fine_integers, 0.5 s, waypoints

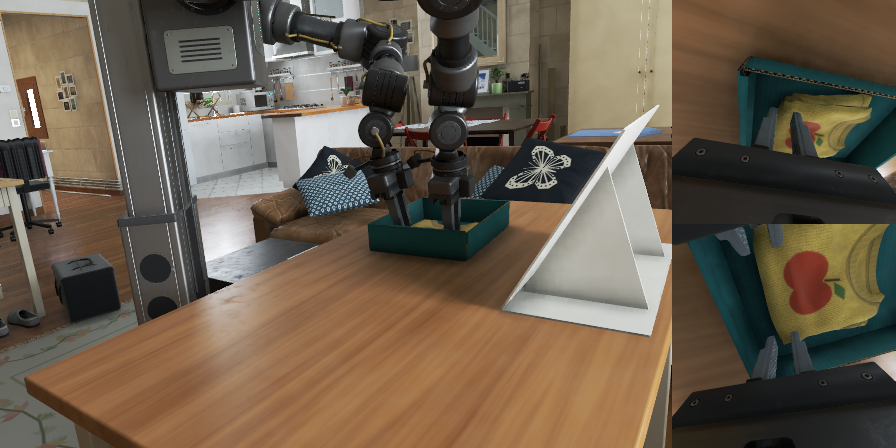R 487 -119 50, 6 16 -99, 60 78 16, 20. L 399 -49 54, 20 -1 -98, 61 78 12, 20. Base. Camera 207 -1129 338, 4 97 -24, 99 -7 -8
48711,-11855,4958,10021,29628,2602,2023,39891,-4909,5384,9762,27756,846,2020,0,0,0

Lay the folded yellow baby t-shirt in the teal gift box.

49153,-11401,11342,10303,30199,398,3721,40428,-4146,11807,9743,28255,-1203,3706,23,0,0
